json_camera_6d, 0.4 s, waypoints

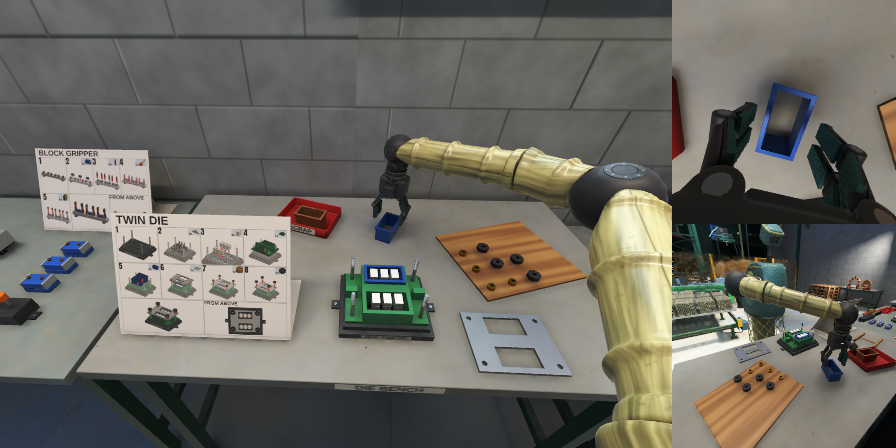R 180 -30 973, 0 79 61, 87 31 -39, 77. Base. Camera 659, 0 -79 -62
{"arm": {"position": [0.180, -0.030, 0.973], "rotation": [0.495, -0.533, 0.686, 0.869, 0.306, -0.389], "gripper": 0.077}, "base": [0.000, 0.000, 0.000]}

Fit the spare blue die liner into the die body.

{"arm": {"position": [0.181, -0.013, 0.987], "rotation": [0.496, -0.534, 0.685, 0.869, 0.308, -0.388], "gripper": 0.077}, "base": [0.001, 0.000, 0.000]}
